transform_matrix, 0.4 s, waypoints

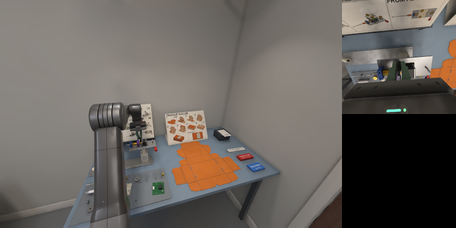R 607 -325 206, 0 0 -100, -41 -91 0, 11. Camera -96 -60 707, 71 -58 -40, -63 -78 0
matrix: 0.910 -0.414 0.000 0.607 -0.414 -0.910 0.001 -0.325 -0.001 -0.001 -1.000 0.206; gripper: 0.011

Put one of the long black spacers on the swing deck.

matrix: 0.908 -0.420 -0.001 0.607 -0.420 -0.908 0.001 -0.325 -0.001 -0.001 -1.000 0.194; gripper: 0.027
